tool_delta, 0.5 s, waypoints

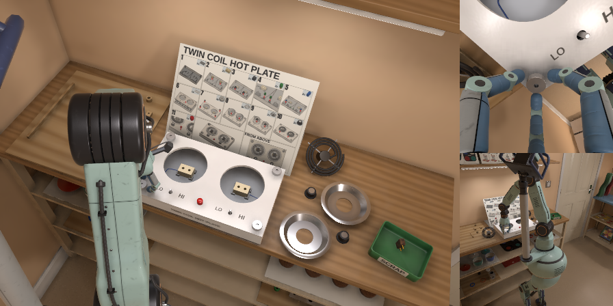R -198 955 597, 0 100 1, -1 1 -100, 36, tips 0 -26 147, 23 13 147, -23 13 147. Base. Camera 1030, 4 80 60, 100 -5 0

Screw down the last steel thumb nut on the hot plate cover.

R500500499500500512472t500510499i490495499m510494498
